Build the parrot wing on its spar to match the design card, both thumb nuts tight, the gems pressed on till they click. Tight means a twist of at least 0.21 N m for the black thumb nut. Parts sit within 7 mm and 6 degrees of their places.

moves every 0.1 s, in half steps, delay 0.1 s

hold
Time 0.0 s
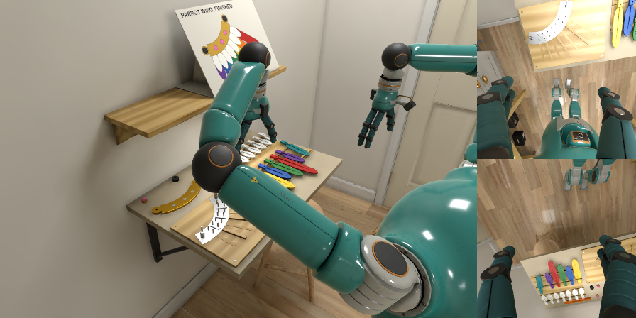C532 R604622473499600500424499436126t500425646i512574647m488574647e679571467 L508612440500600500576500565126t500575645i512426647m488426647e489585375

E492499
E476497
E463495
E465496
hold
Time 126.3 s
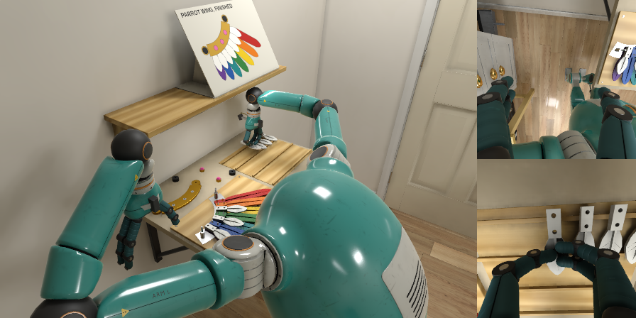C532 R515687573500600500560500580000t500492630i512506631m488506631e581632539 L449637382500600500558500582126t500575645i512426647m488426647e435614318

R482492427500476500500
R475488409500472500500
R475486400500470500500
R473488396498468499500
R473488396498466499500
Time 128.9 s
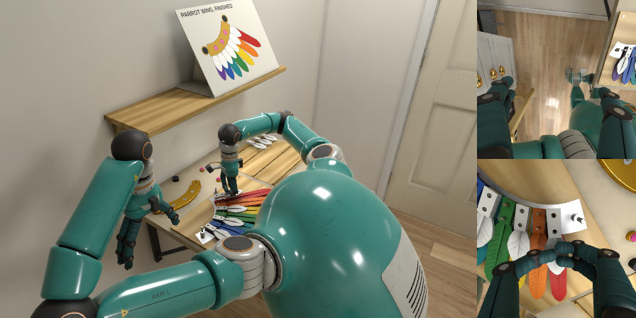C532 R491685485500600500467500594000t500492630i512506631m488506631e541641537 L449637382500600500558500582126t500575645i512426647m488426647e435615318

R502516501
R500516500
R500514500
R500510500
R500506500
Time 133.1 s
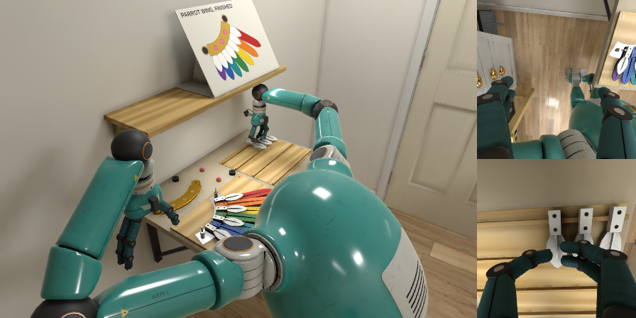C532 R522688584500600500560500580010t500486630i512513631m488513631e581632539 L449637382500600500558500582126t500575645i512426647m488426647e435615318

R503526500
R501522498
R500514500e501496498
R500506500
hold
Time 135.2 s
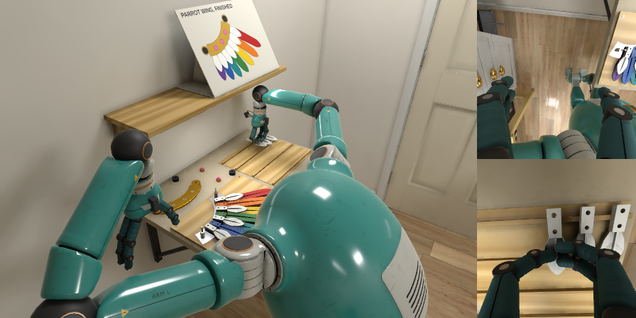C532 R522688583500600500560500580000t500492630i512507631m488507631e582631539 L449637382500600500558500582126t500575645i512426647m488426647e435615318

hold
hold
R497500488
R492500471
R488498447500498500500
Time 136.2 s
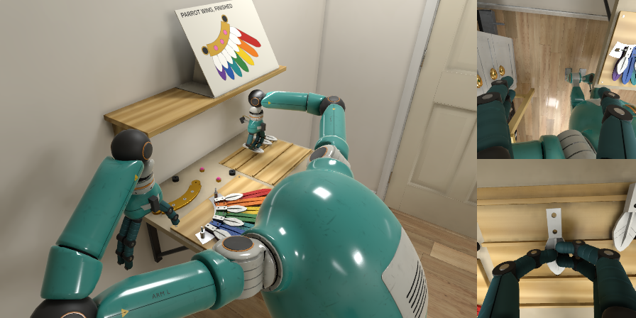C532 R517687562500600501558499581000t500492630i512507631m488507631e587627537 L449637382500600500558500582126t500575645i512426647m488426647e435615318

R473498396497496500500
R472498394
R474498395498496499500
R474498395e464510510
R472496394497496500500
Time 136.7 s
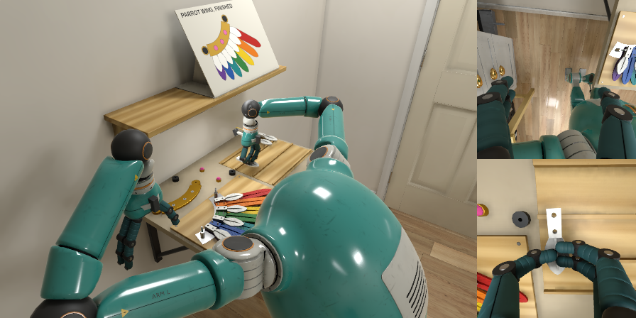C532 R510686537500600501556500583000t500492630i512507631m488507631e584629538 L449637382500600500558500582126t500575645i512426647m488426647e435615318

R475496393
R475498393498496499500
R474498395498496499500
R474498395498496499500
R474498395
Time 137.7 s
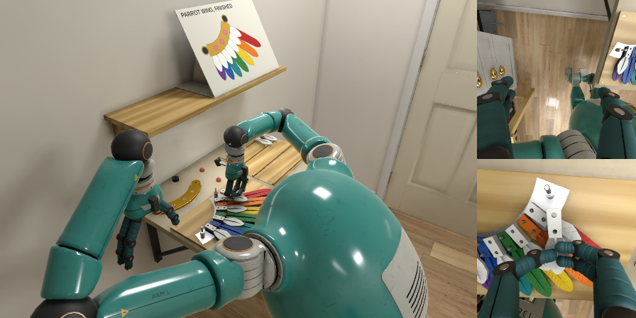C532 R495684477500600501550499586000t500492630i512507631m488507631e538639536 L449637382500600500558500582126t500575645i512426647m488426647e435615318

R475500396500498500500
R478500403500496500500e409478441
R479500417e430466447
R486500440497498500500e454482461
R491500463
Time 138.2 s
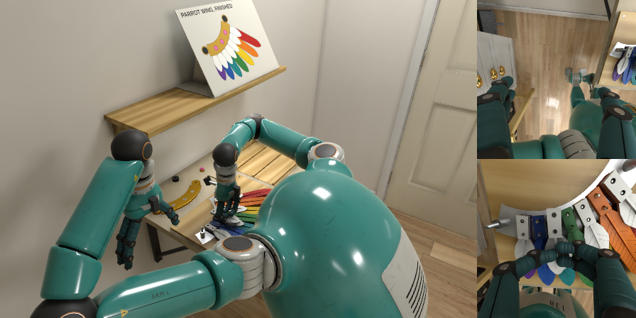C532 R488684451500600501548499588000t500492630i512507631m488507631e512637520 L449637382500600500558500582126t500575645i512426647m488426647e435615318

R495500483
hold
hold
hold
R503500500
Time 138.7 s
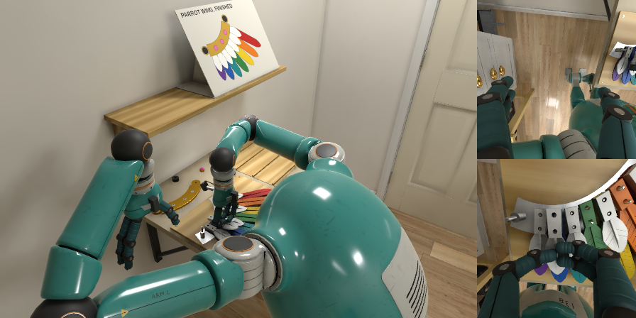C532 R487684446500600500547500588000t500492630i512507631m488507631e508636517 L449637382500600500558500582126t500575645i512426647m488426647e435615318

R504502501
R504504501
R503508502
R502512501
R500514500
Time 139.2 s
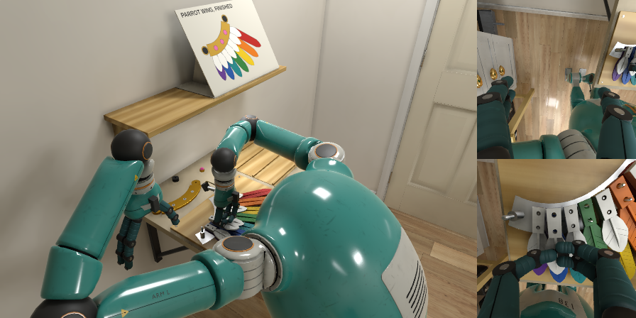C532 R488685446500600500547500588000t500492630i512507631m488507631e508637517 L449637382500600500558500582126t500575645i512426647m488426647e435615318

R500512500
R500510500
hold
hold
hold
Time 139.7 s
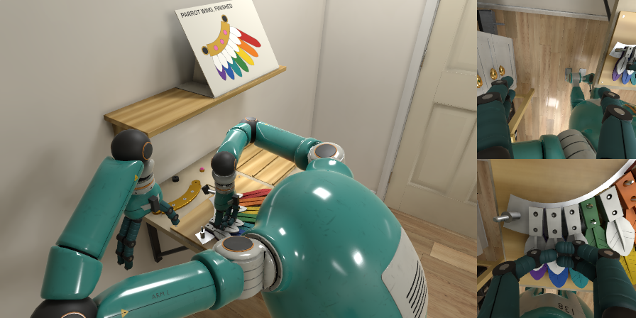C532 R488688446500600500547500588000t500492630i512507631m488507631e508639517 L449637382500600500558500582126t500575645i512426647m488426647e435615318

Rt500504498i500497499m500497499
R500498500t500499500i500499500m500499500
Rt500498500i500502500m500502500
Rt500497500i500503500m500503500
R500496500t500495500i500507500m500507500
R502494504i500505500m500505500
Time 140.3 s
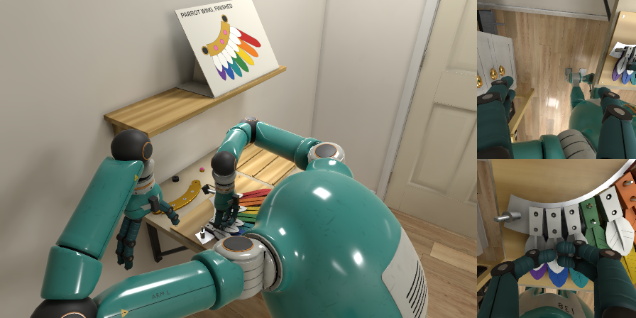C532 R488688446500600500547500588001t500490630i512508631m488508631e508639517 L449637382500600500558500582126t500575645i512426647m488426647e435615318

R505490517
R509488533
R515492558
R522496579500502500500
R526498592500504500500
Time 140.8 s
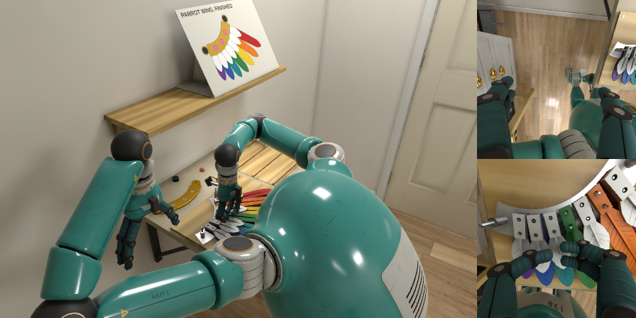C532 R490686456500600500547500588009t500486630i512513631m488513631e515637523 L449637382500600500558500582126t500575645i512426647m488426647e435615318

R527500601e606492556
R527502604502502501500e614490550
R527502604502504501500e617484539
R527502601
R526500602500504500500
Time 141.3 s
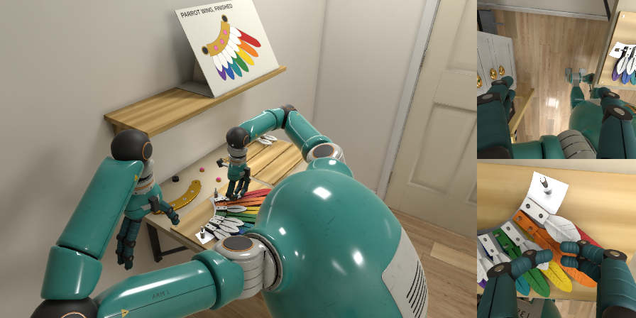C532 R498686483499600500550500586009t500486630i512513631m488513631e544636538 L449637382500600500558500582126t500575645i512426647m488426647e435615318

R527502604
R527502604502504501500
R527502604
R527500604503502500500
R527500604503504500500
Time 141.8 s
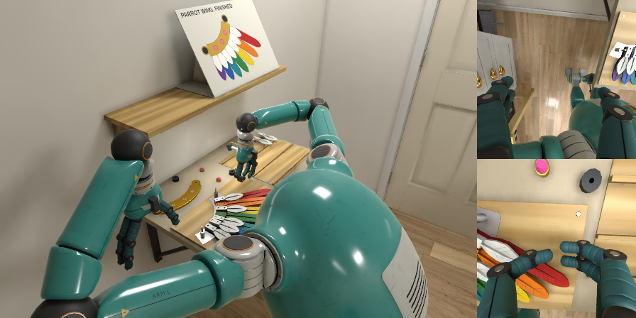C532 R506686510500600500553501585009t500486630i512513631m488513631e573630540 L449637382500600500558500582126t500575645i512426647m488426647e435614318

R527502604
R527502604502502501500
R529502602502504501500
R529502602
R527500604503504500500
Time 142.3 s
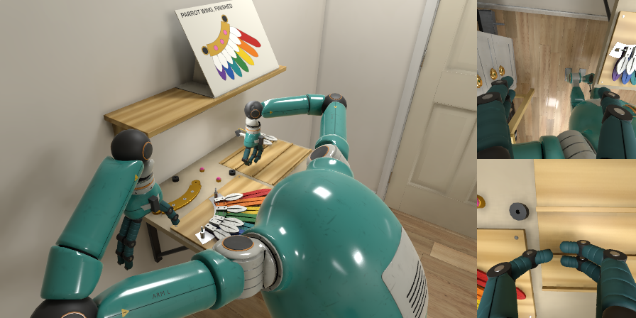C532 R513687535500600500555500583009t500486630i512513631m488513631e588625536 L449637382500600500558500582126t500575645i512426647m488426647e435614318

R527500604
R529502602
R530502603502504501500
R529502605
R527502604501504498500
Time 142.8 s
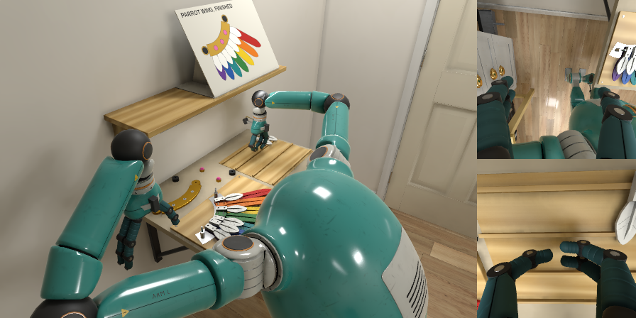C532 R521687566499600500558501581009t500486630i512513631m488513631e590624535 L449637382500600500558500582126t500575645i512426647m488426647e435614318

R527502601e473512509
R526502592503502500500e473512509
R522500581504502501500
R515502558503502500500
R510500536
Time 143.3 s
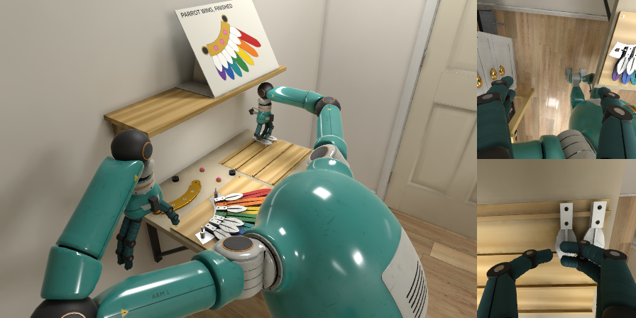C532 R528688590500600500560500580009t500486630i512513631m488513631e583629538 L449637382500600500558500582126t500575645i512426647m488426647e435615318

R505500517
hold
hold
R498506499
R498514499500502500500
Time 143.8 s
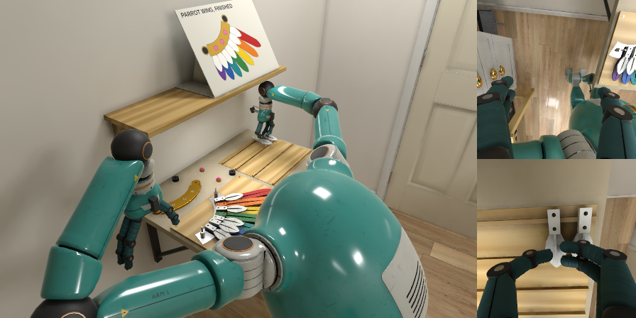C532 R529688593500600500560500580009t500486630i512513631m488513631e581630539 L449637382500600500558500582126t500575645i512426647m488426647e435615318

R498522499
R501526498
R501522498
R500514500
hold
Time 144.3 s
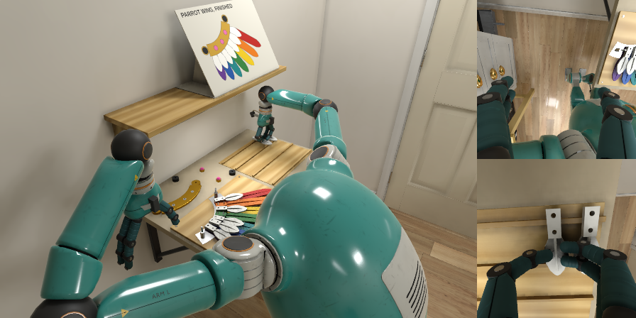C532 R529693593500600500561500580009t500486630i512513631m488513631e581631539 L449637382500600500558500582126t500575645i512426647m488426647e435615318

R500504500
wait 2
R500498500t500506500i500495500m500495500
R500494500
R500494500i500495500m500495500
R500496500t500504500i500495500m500495500
Rt500500499i500499499m500499499
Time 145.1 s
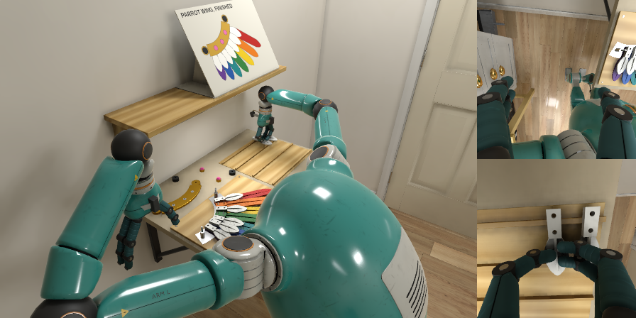C532 R529693593500600500560500580000t500492629i512508631m488508630e581631539 L449637382500600500558500582126t500575645i512426647m488426647e435615318

Rt500502498i500497498m500498499
Rt500505496i500495497m500496497
Rt500506496i500495497m500495497
R500496500t500507496
R500492500i500494497
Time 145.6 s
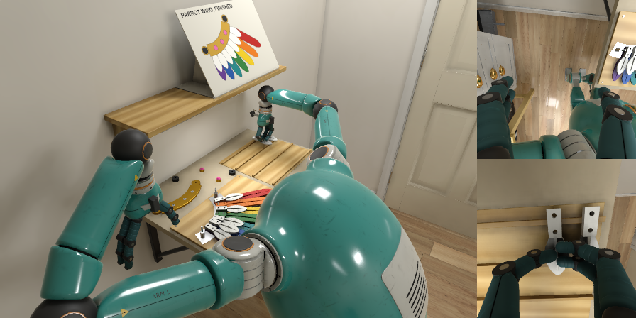C532 R529692593500600500561500580000t500492629i512507631m488507630e581631539 L449637382500600500558500582126t500575645i512426647m488426647e435615318

R500484500
R500478500
R500478500
R500484500
R500492500
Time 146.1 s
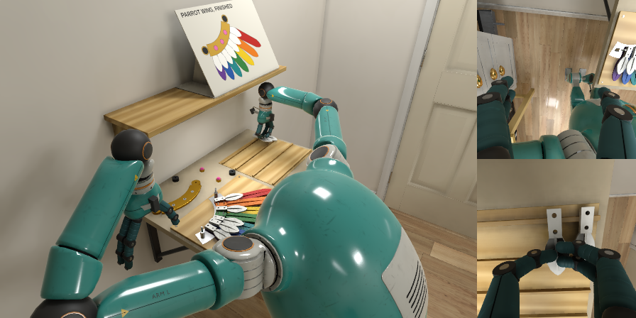C532 R529689593500600500561500580000t500492629i512507631m488507630e581630539 L449637382500600500558500582126t500575645i512426647m488426647e435615318

hold
hold
R496500489500498500500
R493498474
R486498450500496500500
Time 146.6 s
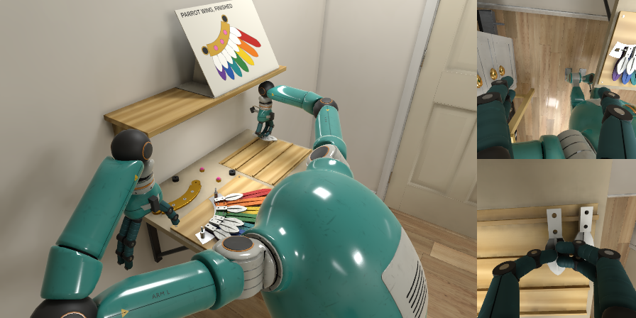C532 R529687592500600500560500580000t500492629i512507631m488507630e581630538 L449637382500600500558500582126t500575645i512426647m488426647e435615318

R479498430500492500500
R476498412498490499500
R473496402497490500500
R471496398499490502500
R471498398499490502500
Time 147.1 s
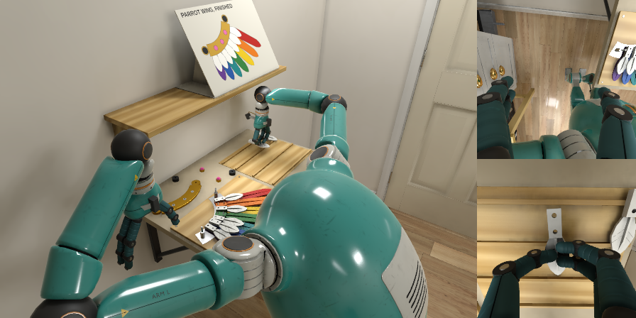C532 R523687573500600501554499584000t500492629i512507631m488507630e589625536 L449637382500600500558500582126t500575645i512426647m488426647e435615318

R471498398497488500500
R471496398498488499500
R471496398498490499500
R471498398497490500500
R471498398497490500500e474502507
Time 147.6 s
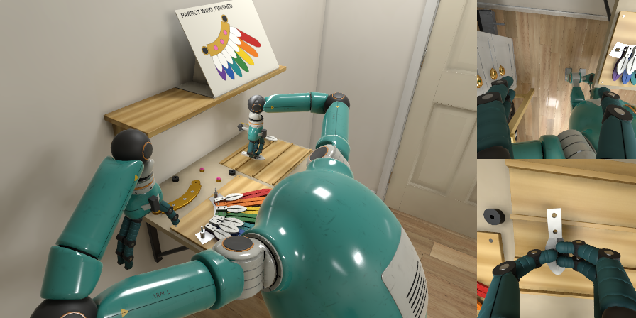C532 R516686545500600501546499589000t500492629i512507631m488507630e590624535 L449637382500600500558500582126t500575645i512426647m488426647e435615318

R471498398498490499500e466506511
R471496398498488499500e458518515
R474498398497488500500e450522514
R474498398497490500500
R471496398498490499500
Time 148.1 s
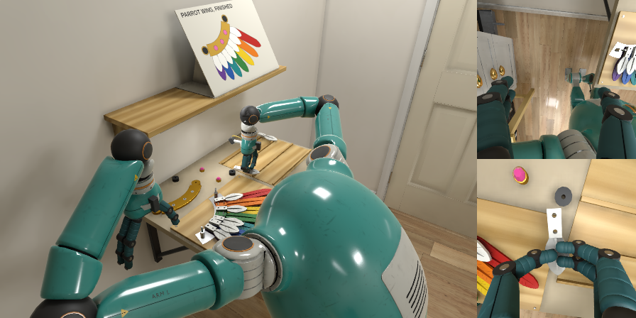C532 R509685521500600501537499593000t500492629i512507631m488507630e580627538 L449637382500600500558500582126t500575645i512426647m488426647e435615318

R471496398498488499500
R473498399498488499500
R473498399498490499500e398518496
R471500398498490499500e390514487
R473500399500490500500
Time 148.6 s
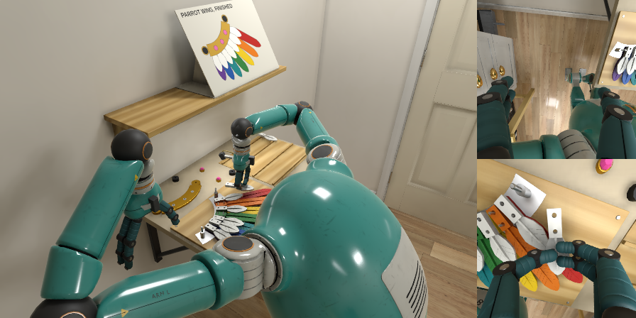C532 R500684491500600500527500596000t500492629i512507631m488507630e555634540 L449637382500600500558500582126t500575645i512426647m488426647e435615318

R475500400500490500500
R475500409500490500500
R478500421498492499500
R485500445498494499500
R491500467
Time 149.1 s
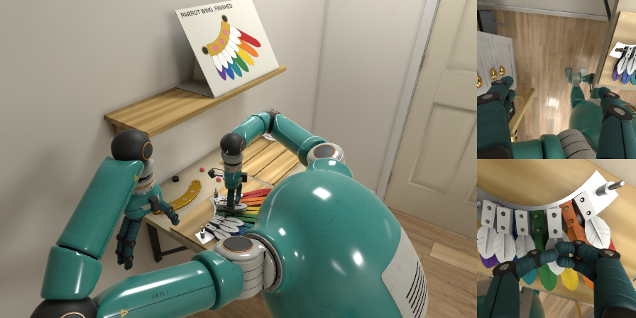C532 R493684466500600501518499598000t500492629i512507631m488507630e526637531 L449637382500600500558500582126t500575645i512426647m488426647e435615318

R497500485499498502500
hold
hold
hold
R502502501
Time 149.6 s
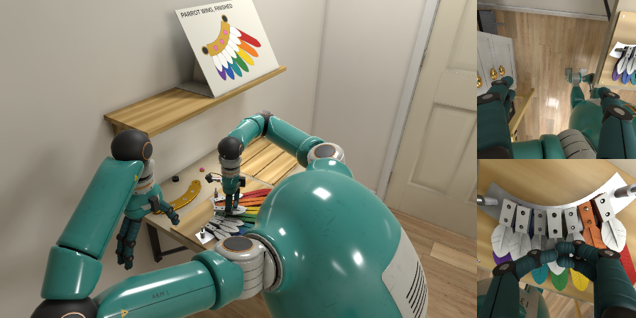C532 R492684461500600500516500599000t500492629i512507631m488507630e522637528 L449637382500600500558500582126t500575645i512426647m488426647e435615318

R502504501
R503506502
R504508501500498500500
R502512501
R500514500
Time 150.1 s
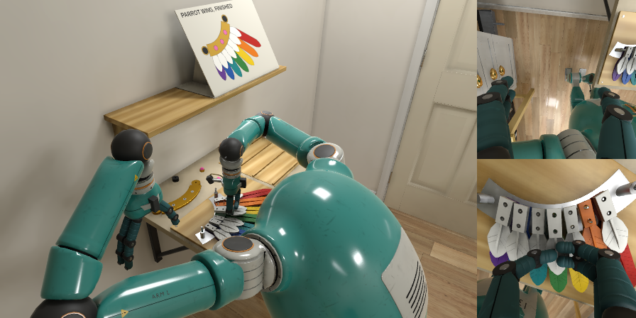C532 R493686461500600500516500599000t500492629i512507631m488507630e523638529 L449637382500600500558500582126t500575645i512426647m488426647e435615318

R500512500
R500510500
hold
hold
hold
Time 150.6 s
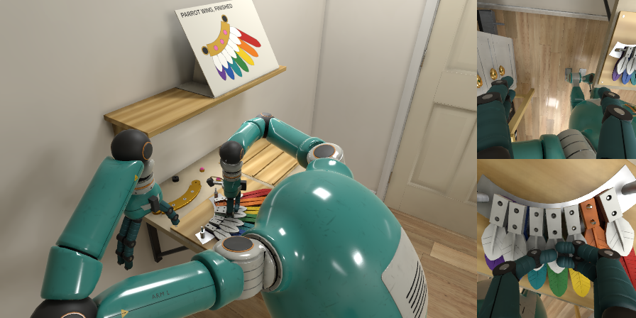C532 R493688461500600500515500599000t500492630i512507631m488507630e523640529 L449637382500600500558500582126t500575645i512426647m488426647e435615318

Rt500504497i500497498m500498499
Rt500500499i500499500m500499500
Rt500498500i500502500m500502500
Rt500497500i500503500m500503500
R500496500t500495500i500506500m500506500
R500492503t500495500
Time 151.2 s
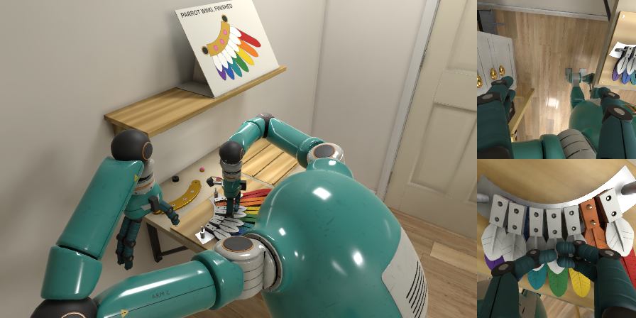C532 R493688461500600500515500599001t500490630i512508631m488508630e523640529 L449637382500600500558500582126t500575645i512426647m488426647e435615318

R505488519500502500500t500497500
R511488537500504500500
R520492562500506500500e573486537
R525496584500508500500e599486543
R528500599500510500500e617486539
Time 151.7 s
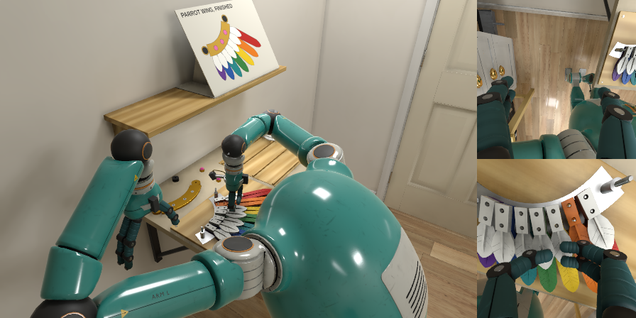C532 R495685469500600500518500598010t500486630i512513631m488513630e532637533 L449637382500600500558500582126t500575645i512426647m488426647e435615318

R530502603500510500500e622486530
R531502606500512500500e625478520
R531502606502512501500
R531500606502510501500
R531502606500510500500
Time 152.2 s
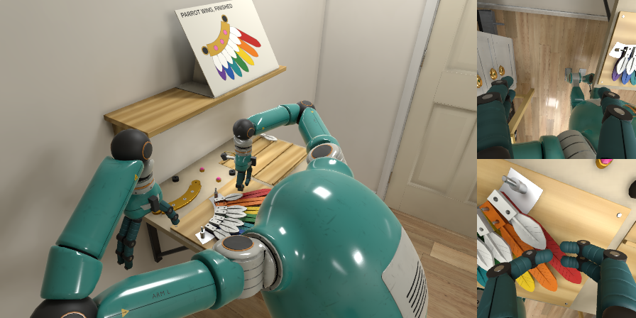C532 R503686494500600500527500596010t500486630i512513631m488513630e564632540 L449637382500600500558500582126t500575645i512426647m488426647e435614318

R531502606502510501500
R532502607503510500500
R531500606503512500500
R531500606502512501500
R532502607502510501500
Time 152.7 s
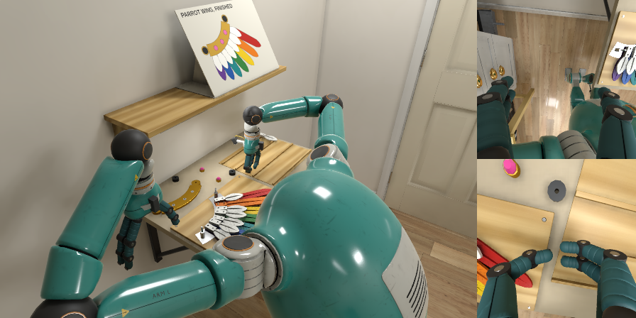C532 R512686525500600500537500593010t500486630i512513631m488513630e586625537 L449637382500600500558500582126t500575645i512426647m488426647e435614318

R532502607502510501500
R532502607501510498500
R531502606501512498500
R532502605502512501500
R533502606502510501500
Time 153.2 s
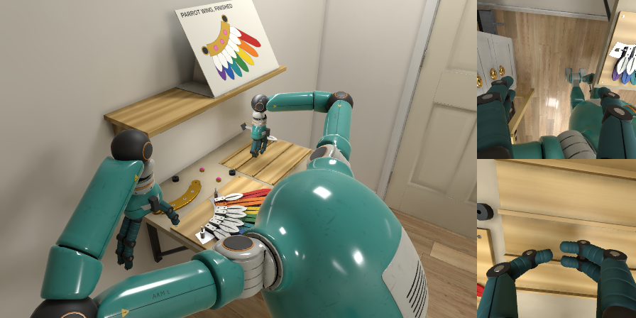C532 R521687554500600499546500589010t500486630i512513631m488513630e592622534 L449637382500600500558500582126t500575645i512426647m488426647e435614318

R532502607503510500500
R532502607503510500500
R533502606503510500500
R532502605503512500500e463522514
R528502596501510498500e452524515
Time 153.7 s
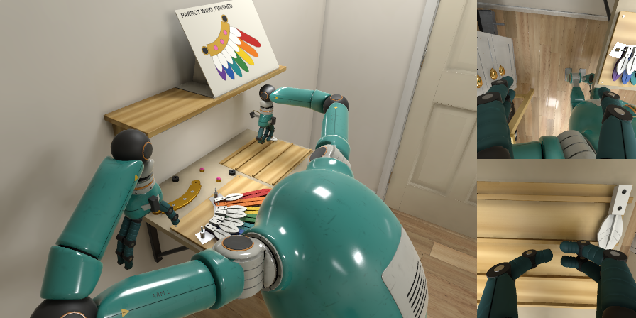C532 R529687580500600500554501584010t500486630i512513631m488513630e589626536 L449637382500600500558500582126t500575645i512426647m488426647e435614318

R524500586501508498500e448526514
R519502563503506500500e456518511
R512500540503504500500
R503500518
hold
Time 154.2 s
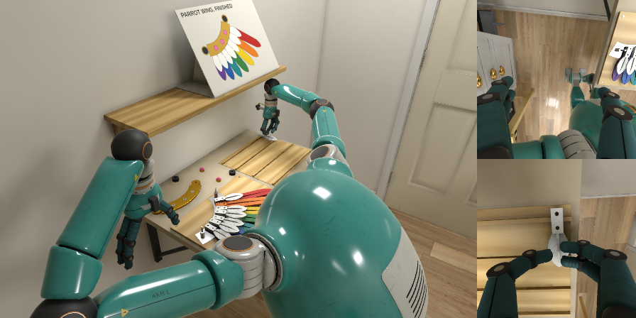C532 R536688602500600500560501580010t500486630i512513631m488513630e577632539 L449637382500600500558500582126t500575645i512426647m488426647e435615318

hold
R500500500
hold
R500506500
R501514498
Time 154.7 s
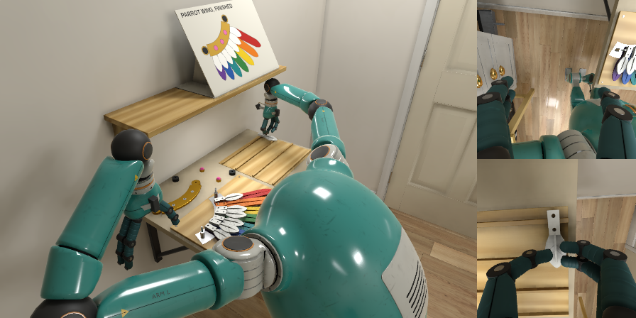C532 R536688602500600500560500580010t500486630i512513631m488513630e576632540 L449637382500600500558500582126t500575645i512426647m488426647e435615318

R501522498
R501526498
R500522497
R498514499
R500506500
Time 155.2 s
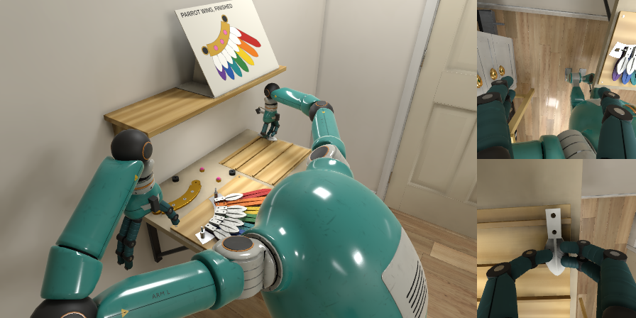C532 R536693602500600500560500580010t500486630i512513631m488513630e578633540 L449637382500600500558500582126t500575645i512426647m488426647e435615318

hold
Rm500500501
hold
Rt500505500i500496500m500497501
R500498500i500495500m500496500
R500494500i500495500m500495500
Rt500504500i500495500m500495500
Rt500504500i500495500m500495500
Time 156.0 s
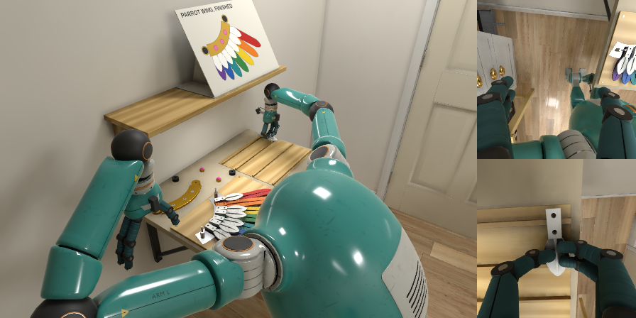C532 R536693602500600500560500580001t500491629i512509631m488509630e578633540 L449637382500600500558500582126t500575645i512426647m488426647e435615318

Rt500501500i500499500m500499500
Rt500501498i500498498m500498499
Rt500504496i500496496m500497497
Rt500506495i500494496m500495497
R500496500
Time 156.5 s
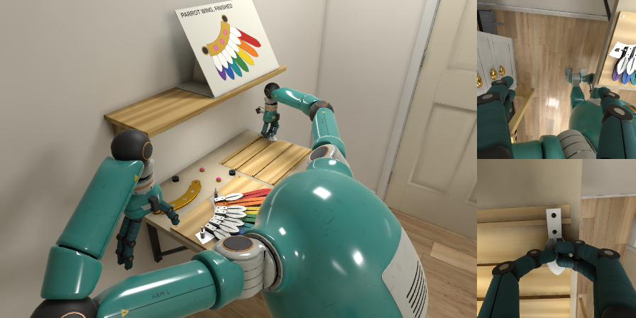C532 R536693602500600500560500580000t500492630i512507631m488507631e578633540 L449637382500600500558500582126t500575645i512426647m488426647e435615318

R500492500
R500484500
R500478500
R500478500
R500484500
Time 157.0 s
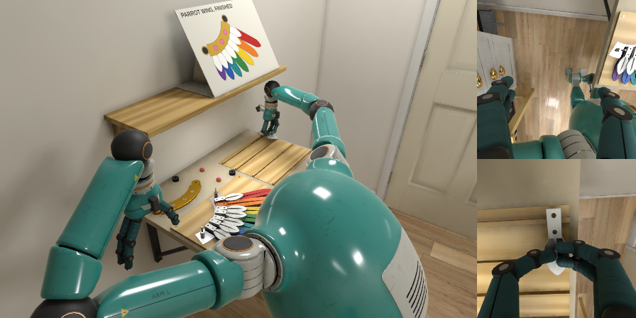C532 R536689602500600500560500580000t500492629i512507631m488507630e577632539 L449637382500600500558500582126t500575645i512426647m488426647e435615318

R500492500
hold
hold
R496498486500498500500
R490498471500494500500
